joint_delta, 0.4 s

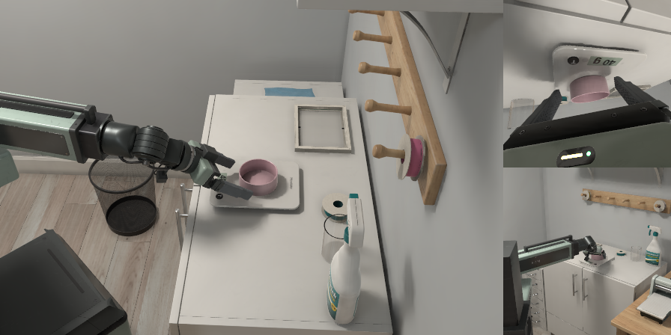R joints 57 22 34 -52 -49, 531 -521 55, 71 -27 -65, 35 94 -1, 110. Torso joints 523. Camera -102 -1270 992, 49 55 -68, 74 -67 0

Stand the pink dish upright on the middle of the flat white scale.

R500501498499502500 T514
